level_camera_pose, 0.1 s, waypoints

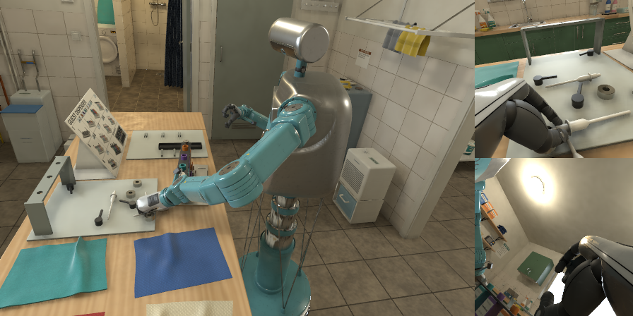R -21 536 1282, -51 37 -78, -21 -93 -31, 22, tips 17 21 106, 17 72 108, 6 44 74. L -264 706 823, -22 83 52, 92 0 39, 1, tips 15 -34 124, 16 -55 125, 6 -44 67. Base. Camera 740, 4 49 87, 100 -8 0
R495634570449537422479407469022t500500500i500500500m500500500 L434676456478583552592500539001t500500500i500500500m500500500 B500500500

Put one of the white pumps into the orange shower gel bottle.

R495634570449537423479407469022 L434676456478583552592500539000t502485495i502514495m500500498
